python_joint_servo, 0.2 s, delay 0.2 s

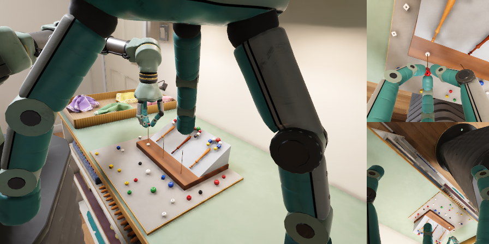R joints 121 42 -78 122 -99 129 96, 330 -170 360, 0 0 -100, -57 82 0, 142, tips 0 -82 147, 71 41 147, -71 41 147. L joints 109 74 -113 113 -119 101 -13, 404 419 125, 0 0 -100, 95 -32 0, 9, tips 0 13 147, 11 -6 146, -11 -6 146. Torso joints 328. Base. Camera 299 -282 448, 29 87 -41, 95 -29 7
right.servo_j([2.108, 0.725, -1.369, 2.127, -1.730, 2.255, 1.670])
right.gripper.move(0.142)
right.move_thumb(0.000, -0.082, 0.147)
right.move_index(0.071, 0.041, 0.147)
right.move_middle(-0.071, 0.041, 0.147)
left.servo_j([1.904, 1.299, -1.973, 1.970, -2.069, 1.760, -0.222])
left.gripper.move(0.009)
left.move_thumb(0.000, 0.013, 0.147)
left.move_index(0.011, -0.006, 0.146)
left.move_middle(-0.011, -0.006, 0.146)
torso.move(0.328)
base.move(0.000, 0.000, 0.000)

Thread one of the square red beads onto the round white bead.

left.servo_j([1.846, 1.298, -1.978, 1.971, -2.077, 1.693, -0.187])
left.gripper.move(0.000)
left.move_thumb(0.000, 0.010, 0.145)
left.move_index(0.007, -0.004, 0.144)
left.move_middle(-0.007, -0.003, 0.144)
